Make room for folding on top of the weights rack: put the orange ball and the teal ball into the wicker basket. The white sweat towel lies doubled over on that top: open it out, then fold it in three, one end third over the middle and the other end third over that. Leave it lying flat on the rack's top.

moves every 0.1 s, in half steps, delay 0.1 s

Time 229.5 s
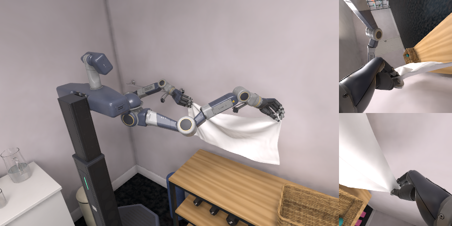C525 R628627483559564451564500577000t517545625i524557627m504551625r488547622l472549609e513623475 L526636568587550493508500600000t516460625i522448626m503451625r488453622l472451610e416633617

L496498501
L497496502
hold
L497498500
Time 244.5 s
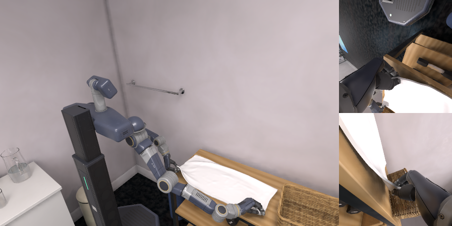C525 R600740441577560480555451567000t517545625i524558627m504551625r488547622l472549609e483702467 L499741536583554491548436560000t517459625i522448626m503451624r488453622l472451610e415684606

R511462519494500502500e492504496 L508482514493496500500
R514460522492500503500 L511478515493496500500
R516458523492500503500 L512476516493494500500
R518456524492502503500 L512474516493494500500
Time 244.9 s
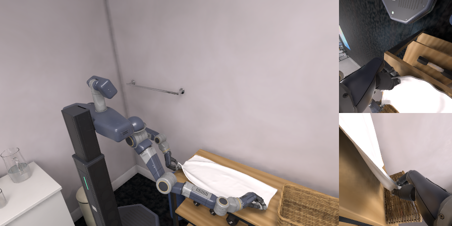C525 R604732445576561477556456570000t517545625i524558627m504551625r488547622l472549609e481702466 L502736539584554491546440565000t517459625i522448626m503451624r488453622l472451610e414684608

R519452526490502503500 L513474518492494499500e499490508
R520450528490500503500 L514472519492494499500
R520450528490500503500 L514472519490494500500
R520450530491502504500 L514472519490494500500
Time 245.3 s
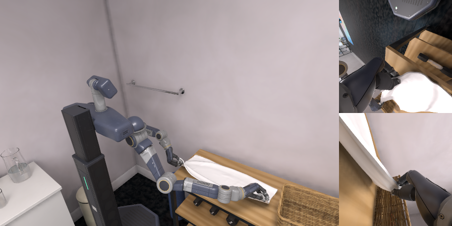C525 R608722451574561471558463573000t517545625i524558627m504551625r488547622l472549609e483700465 L505731543584553491543445571000t517459625i522448626m503451624r488453622l472451610e413682610

R521448532491502504500e517478483 L515470521490494500500
R522444534488500504500 L515468524490494500500
R522442534488500504500 L515468524490492500500
R523442535488502504500 L516470525490492500500
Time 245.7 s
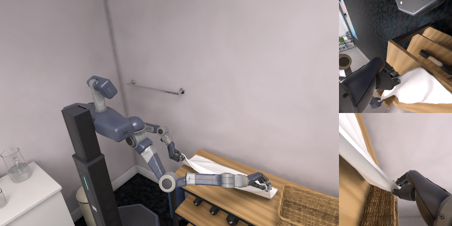C525 R614710458572561466560472575000t517545625i524558627m504551625r488547622l472549609e487695462 L509724548584553491539450577000t516459625i522448626m503451625r488453622l472451610e413682611

R524444537489502505500 L518470524489492498500
R525446538489502505500 L518468524489492498500
R524448540488502501500 L518468524490492500500
R524448540489500498500 L518470524488494501500
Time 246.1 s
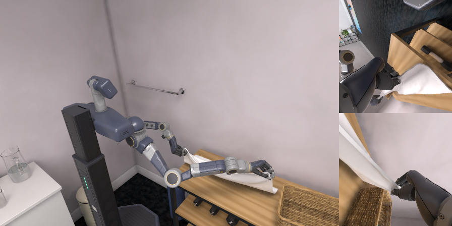C525 R620699466569559459562480576000t517545625i524558627m504551625r488547622l472549609e494688463 L514718554585552492534457583000t516459625i522448626m503451625r488453622l472451610e412681612

R524446540489500498500 L518470524488494501500e504488502
R525448538488502501500 L519470526490492500500
R524450540488502501500 L519470526490492500500
R524450540489500498500 L518472524489494498500
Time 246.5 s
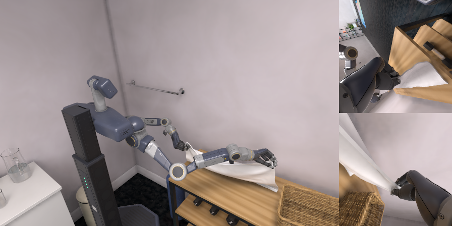C525 R625689474569556454562486577000t517545625i524558627m504551625r488547622l472549609e502680466 L518712559585552492531463588000t516459625i522448626m503451625r488453622l472451610e413679613

R521452539490500497500 L518472524490494500500
R518456539490500500500 L518474524490492500500
R520456538490500500500 L515474521490492500500
R520456538490500497500 L514476522490494500500
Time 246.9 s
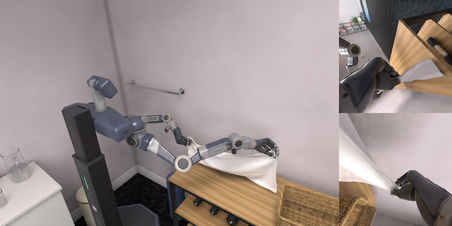C525 R630680482569552450562492578000t517545625i524558627m504551625r488547622l472549609e508672472 L522707564586551492526471592000t516460625i522448626m503451625r488453622l472451610e414678612

R519460536492500499500 L514476519492494499500
R517464534492500499500 L515478517492494499500
R518468531492502499500 L513478518493494500500
R516472528492502499500 L511480519493496500500
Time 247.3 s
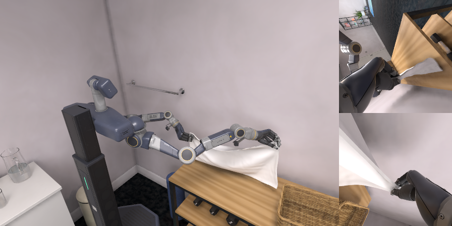C525 R636671491569548446563497578000t517545625i524558627m504551625r488547622l472549609e513665479 L526701569586551493521478595000t516460625i522448626m503451625r488453622l472451610e416676612

R513472525493500500500 L510482517494496499500
R511476522494500499500 L508486514494496499500
R505484514 L503490508
hold
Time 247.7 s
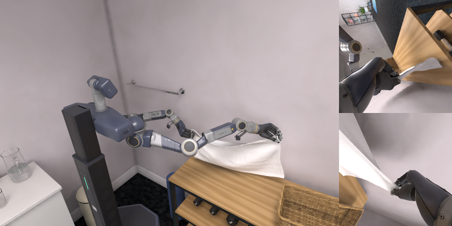C525 R639666495569545444563500578000t517545625i524558627m504551625r488547622l472549609e516660484 L529698572586550492519481596000t516460625i522448626m503451625r488453622l472451610e417675611

hold
hold
hold
hold
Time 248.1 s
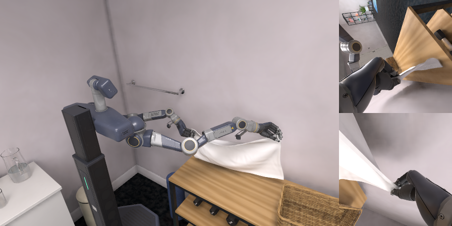C525 R639666495569545444563500578000t517545625i524558627m504551625r488547622l472549609e516660484 L529698572586550493519481596000t516460625i522448626m503451625r488453622l472451610e417675611

hold
hold
hold
hold
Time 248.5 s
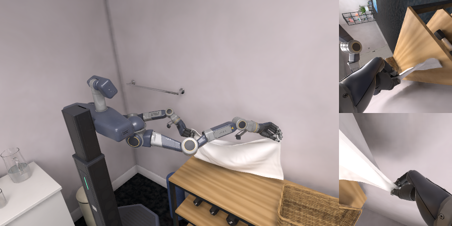C525 R639666495569545444563500578000t517545625i524558627m504551625r488547622l472549609e516660484 L529698572586550493519481596000t516460625i522448626m503451625r488453622l472451610e417675611

hold
hold
hold
hold
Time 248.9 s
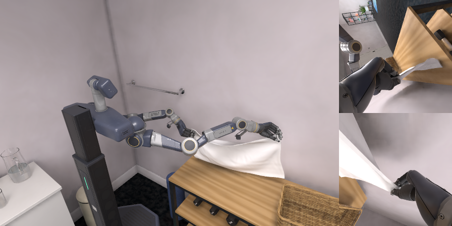C525 R639666495569545444563500578000t517545625i524558627m504551625r488547622l472549609e516660484 L529698572586550493519481596000t516460625i522448626m503451625r488453622l472451610e417675611

hold
hold
hold
hold
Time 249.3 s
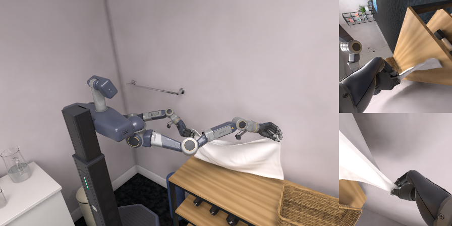C525 R639666495569545444563500578000t517545625i524558627m504551625r488547622l472549609e516660484 L529698572586550493519481596000t516460625i522448626m503451625r488453622l472451610e417675611

hold
hold
hold
hold
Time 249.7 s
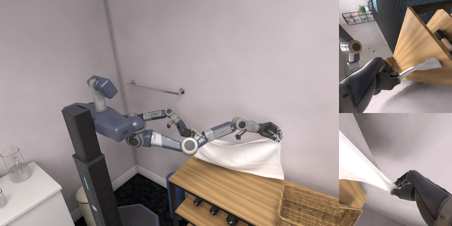C525 R639666495569545444563500578000t517545625i524558627m504551625r488547622l472549609e516660484 L529698572586550493519481596000t516460625i522448626m503451625r488453622l472451610e417675611

hold
hold
hold
R492502496 L494500499e501494502
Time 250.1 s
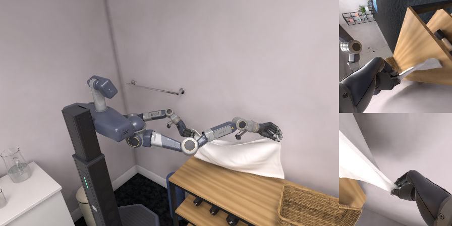C525 R639666495569545444563500578000t517545625i524558627m504551625r488547622l472549609e516660484 L529698572586550493519481596000t516460625i522448626m503451625r488453622l472451610e417675611

R490506493501500502500 L492502496
R489510488502500503500 L492502496
R488510487 L493504493
R489512485501500502500 L491504494
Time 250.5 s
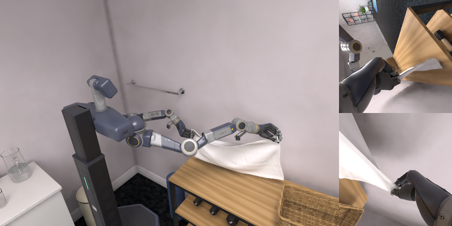C525 R638669493569547444563500578000t517545625i524558627m504551625r488547622l472549609e515662482 L528699571586550493519481596000t516460625i522448626m503451625r488453622l472451610e416675612

R489514485502500503500 L490504493
R488516484502500503500 L490504493
R487516482502500503500e494508485 L489506491
R486518481 L487508489
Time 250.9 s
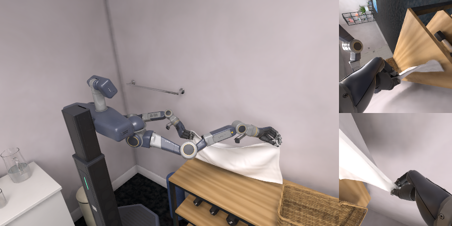C525 R636673490567549445563501578000t517545625i524558627m504551625r488547622l472549609e513664479 L526701570586550493519481596000t516460625i522448626m503451625r488453622l472451610e415677612

R484520482504500502500 L486508488
R484522482506500501500 L487508489503502500500
R482524479506500501500 L487510489504504499500
R481526477507500500500 L488514487507504500500
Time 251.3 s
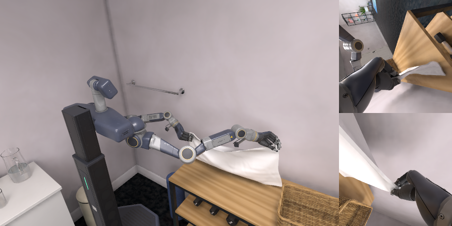C525 R633679485567552447563499578000t517545625i524558627m504551625r488547622l472549609e511669475 L524703567586550492521480596000t516460625i522448626m503451625r488453622l472451610e414679613

R480530475509500499500 L487516485510506500500
R480534475510500497500 L485516483510506500500
R480536475512500499500 L484518485510506500500e500496500
R478536474512498499500 L483520483510508500500
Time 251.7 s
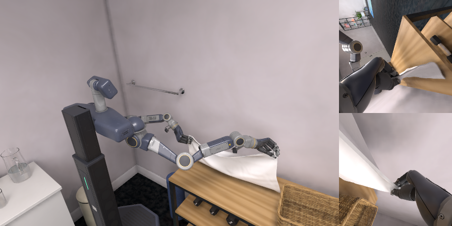C525 R630686481567555450563493577000t517545625i524558627m504551625r488547622l472549609e506676470 L522707564586551492524473593000t516459625i522448626m503451625r488453622l472451610e413679613

R477536472510498497500 L483520483510508497500
R477540472510500497500 L481524481512508499500
R477540472510500497500 L481524481510506500500
R476540470510500497500 L480524480510506500500
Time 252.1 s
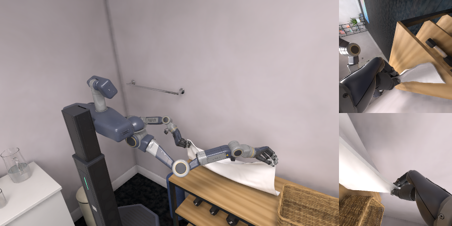C525 R626695475568558455562486577000t517545625i524558627m504551625r488547622l472549609e500684467 L519712560585551492529466589000t516459625i522448626m503451625r488453622l472451610e413680612

R477540472512500499500 L480526480512508499500
R477540472512498499500 L480526480512508499500
R476540470510498497500 L480526480510508500500
R477540472510500497500 L480524480510508500500
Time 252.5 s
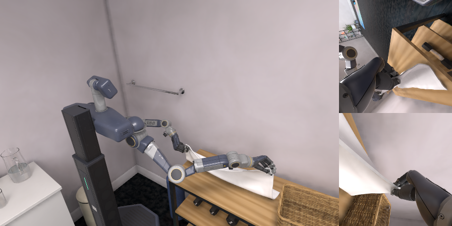C525 R621705468570561462561478576000t517545625i524558627m504551625r488547622l472549609e494690465 L515719555585552491535458584000t516459625i522448626m503451625r488453622l472451610e413681612

R477538472510500497500 L480524480512506499500e503496498
R476536470509500499500 L481522481510506500500
R474534472508498497500 L481520481510506500500
R476536473509498496500 L480522480509506499500
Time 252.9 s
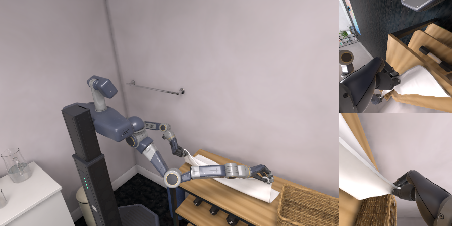C525 R616714462571562466560471574000t517545625i524558627m504551625r488547622l472549609e489695465 L511725551584553491539451578000t516459625i522448626m503451625r488453622l472451610e413681611

R476536470509500496500 L480522480507506500500
R476534473509500496500e483518500 L480522480508506501500
R476534473506498495500 L480520480510506500500
R474532472506498495500 L481520481509506499500
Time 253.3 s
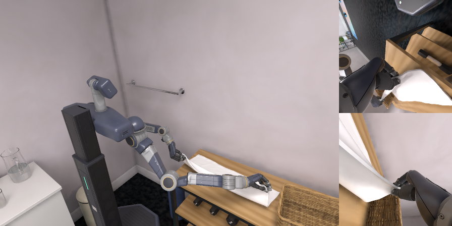C525 R612721457573562470559465573000t517545625i524558627m504551625r488547622l472549609e485699465 L508729547584553491542447574000t516459625i522448626m503451625r488453622l472451610e413683610

R474532474508500497500 L481520481507504500500
R475530476508500497500 L481520481507504500500
R475530476508500497500 L481520481507506500500
R477528475508500497500 L484518482507506500500e507498493
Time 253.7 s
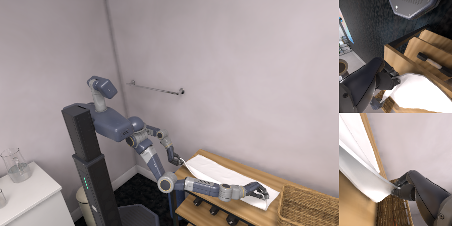C525 R607729451575561474558459571000t517545625i524558627m504551625r488547622l472549609e482702467 L505734543584554491544442569000t516459625i522448626m503451625r488453622l472451610e414684609

R478526474506498495500 L484518482507504500500
R480524475505498496500 L484514485507504500500
R480522480506500498500 L482514486506504501500
R481522481506500498500 L485512486504504499500
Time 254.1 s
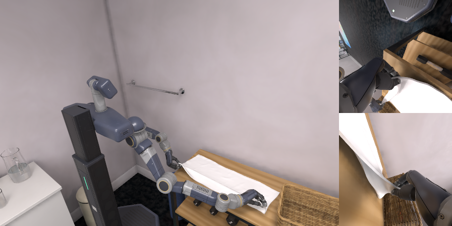C525 R603735446576561478556455569000t517545625i524558627m504551625r488547622l472549609e481703467 L502738539584554491547439564000t517459625i522448626m503451624r488453622l472451610e415684607

R481522481505500496500 L485512486504504499500
R484518482505500496500 L485512486504504499500
R485516483504500499500 L487510489504502499500
R490506490 L493506493
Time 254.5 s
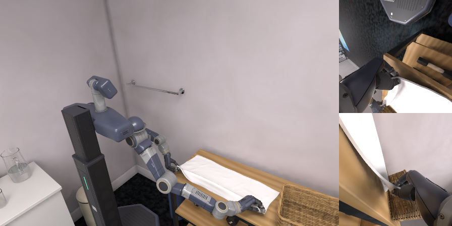C525 R600740441578560481555451567000t517545625i524558627m504551625r488547622l472549609e482702467 L499741536583554490548437560000t517459625i522448626m503451624r488453622l472451610e415685606

hold
hold
hold
hold
hold
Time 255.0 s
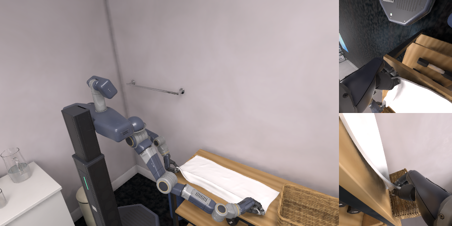C525 R599741441577560480555451567000t517545625i524558627m504551625r488547622l472549609e482702467 L499742536584554491548436560000t517459625i522448626m503451624r488453622l472451610e415685606

R498498501 L500498500
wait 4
R495494496502500499500 L494494499
R493490490502498496500 L493492497502502499500
R491488487502498496500 L492490496
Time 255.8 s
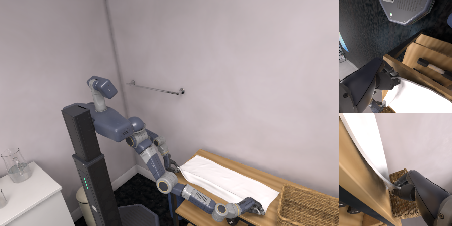C525 R599740440578560481555450567000t517545625i524558627m504551625r488547622l472549609e482702466 L499741536584554490548436560000t517459625i522448626m503451624r488453622l472451610e415684606

R489490485503500498500 L493490493
R488492487503500498500 L493492493
R488492487505500496500 L493494493
R488494487505500496500 L493496493
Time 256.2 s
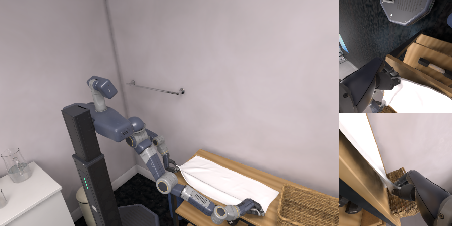C525 R597739438579559483553447566000t517545625i524558627m504551625r488547622l472549609e482701465 L498739534584554490548436560000t517459625i522448626m503451624r488453622l472451610e415684606

R489496488502500496500 L492498496
R489500488502500496500 L492500496
R487502489503500498500 L492504496
R487504489503500498500 L492506496e503496498
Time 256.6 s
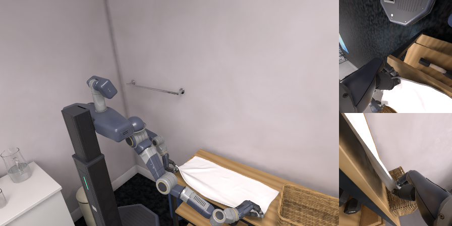C525 R595739435581557485552444565000t517545625i524558627m504551625r488547622l472549609e482701464 L496740533584554490548436560000t517459625i522448626m503451624r488453622l472451610e415684606

R490508490 L492506496
R491508491502500499500 L494506499
R492506496502500499500 L494508499
R493502497 L497504500
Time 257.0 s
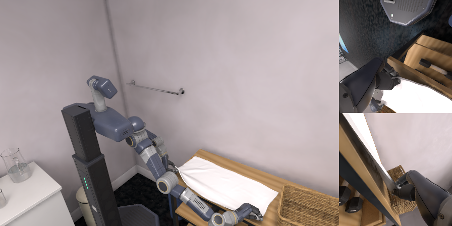C525 R594741433581556485551443564000t517545625i524558627m504551625r488547622l472549609e483699463 L496741533584554490548436560000t517459625i522448626m503451624r488453622l472451610e415684606

hold
hold
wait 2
R498496501t502529486i496479491m500493496r500502500l499502500 L498496501t502471486i498518492m501505497r499498500l500498500
R500494503t500511494i497491495m500502498r499510501l498509501 Lt500487493i499505497m501496499r499490501l498492501
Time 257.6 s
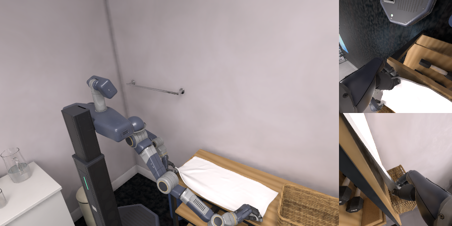C525 R594741433581556485551443564000t517546625i526557627m504551625r488547622l472549609e483698463 L496742533584554490548436560000t516459625i521447626m503451624r488453622l472451610e415684606

R498494501t498491499i495504498m500511500r500514500l499515501 L498496501t499507499i500491499m501486501r500486500l499483500
Rt498484500i493509499m500515501r500515500l500517500 L496496501t499515500i501487499m501488500r500485500l500483500
R493498497t499477500i497509499m500515501r501509499l501510499 L494498502t499517501i500486499m500485501r501492499l501490499
R490498497t499485500i498507499m500508500r500508500l501506499 L494500505t500511501i500492500m500492501r500493500l501494499
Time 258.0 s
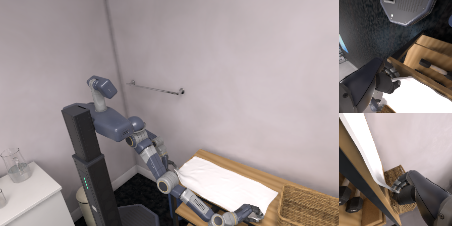C525 R594741432581556485551443564023t515529624i521566626m504567625r488564622l472567609e483699463 L495741533584554490548436560024t515473624i521433625m504434625r488436622l472433610e415684606

R486498495t499494500i499503500m500502500r500505500 L490500507t500503500
R483496493 L484498509i500501500
R477496489i501499500l500501500 L478498511
R473494487 L475498513m500501500
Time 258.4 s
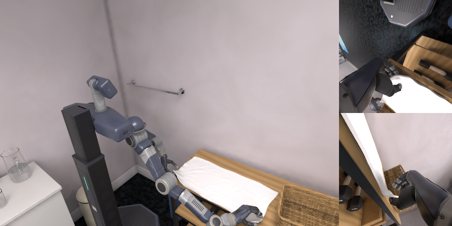C525 R591741431581556485551443564027t515526624i521568626m504568625r488568622l472569609e480700462 L493741535584554490548436559027t515474624i521433625m504432626r487433622l472430609e412685609

R470494490 L472496516
R470494490e472514496 L471496518
R473492493 L470496520
R476492495 L467496519
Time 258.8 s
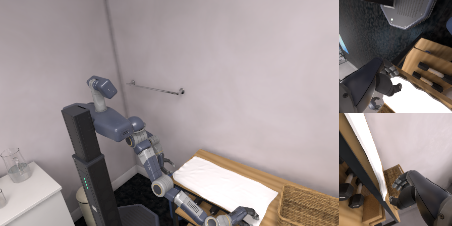C525 R584740428581556485551443564026t515526624i521567625m504568625r488568622l472570609e474704462 L486740539584554490548436560026t515474624i521433625m504433626r487433622l472430609e407686614

R481492501503504500500 L468494521496496505500
R485490506507508503500 L470490524493490510500
R488484511509512506500e478528528 L472482526487484517500
R489474513512516506500 L470474527482480520500e476494522
